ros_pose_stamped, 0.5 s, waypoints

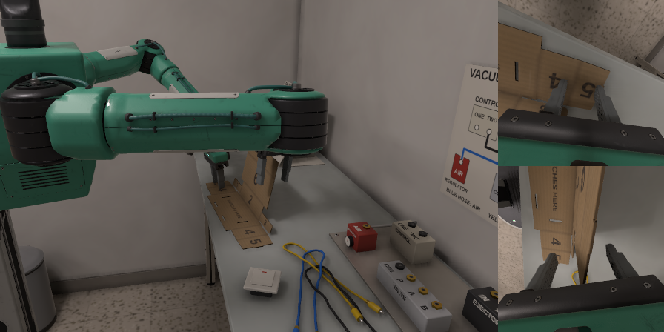R 584 -85 131, -12 -1 -99, 98 17 -12, 75. L 531 200 15, 9 0 -100, 0 100 0, 43. Base. Camera 117 -922 541, 40 84 -36, 91 -42 1
right_pose: {position: {x: 0.5836, y: -0.0850, z: 0.1313}, orientation: {x: -0.643, y: -0.764, z: 0.045, w: 0.043}}
right_gripper: {position: 0.0754}
left_pose: {position: {x: 0.5314, y: 0.2003, z: 0.0155}, orientation: {x: -0.002, y: 0.999, z: 0.000, w: 0.045}}
left_gripper: {position: 0.0430}
base: {forward: 0.0000, left: 0.0000, turn_left: 0.000}

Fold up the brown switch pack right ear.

right_pose: {position: {x: 0.5778, y: -0.1767, z: 0.1240}, orientation: {x: -0.492, y: -0.870, z: 0.037, w: 0.016}}
left_pose: {position: {x: 0.5315, y: 0.2011, z: 0.0086}, orientation: {x: -0.001, y: 0.999, z: 0.000, w: 0.046}}
